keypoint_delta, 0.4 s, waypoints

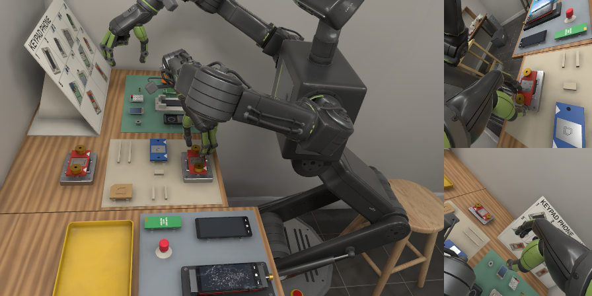R -198 436 926, 0 100 0, -92 0 -39, 62, tips 15 8 124, 24 85 125, 7 85 125, -10 41 66, -21 39 60. L 3 612 807, 0 100 -1, -75 1 67, 38, tips 15 -21 124, 23 -73 125, 6 -74 125, -10 -40 66, -21 -39 60. Camera 656, 7 60 80, 99 -12 0

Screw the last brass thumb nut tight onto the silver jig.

R500500500504500501496500498t500500500i500500500m500500500r500500500l500500499 L500500500481500470519501532t500500500i500500500m500500500r500500500l500500500
